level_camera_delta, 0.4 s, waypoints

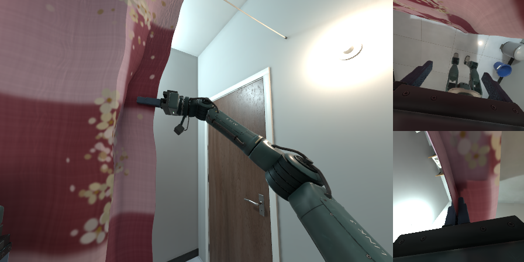R -178 -141 422, -99 -11 -12, 12 0 -99, 2. L -309 204 152, -1 100 0, 87 0 49, 110. Base. Head -29 -6. Camera 1466, 0 -10 100, 100 0 0

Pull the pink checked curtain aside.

R488504495500501499498 L499500501500500500500 B500500500 E496502
